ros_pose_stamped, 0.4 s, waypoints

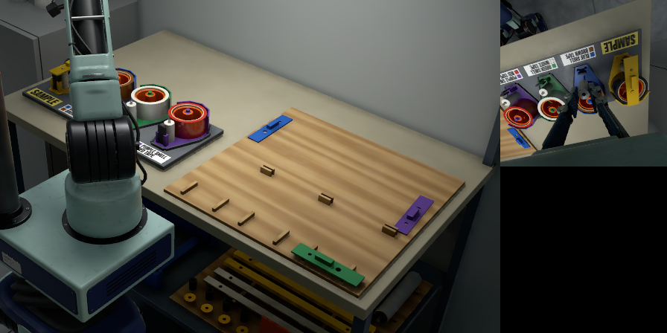R 432 473 137, 8 -1 -100, 1 100 -1, 24. Base. Camera -630 -768 954, 67 47 -57, 61 -79 7
pose: {position: {x: 0.4324, y: 0.4731, z: 0.1371}, orientation: {x: 0.005, y: 0.999, z: -0.005, w: 0.041}}
gripper: {position: 0.0238}
base: {forward: 0.0000, left: 0.0000, turn_left: 0.000}

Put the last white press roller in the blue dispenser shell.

pose: {position: {x: 0.4338, y: 0.4744, z: 0.1325}, orientation: {x: 0.000, y: 0.999, z: 0.002, w: 0.047}}
gripper: {position: 0.0000}
base: {forward: 0.0002, left: 0.0000, turn_left: 0.000}
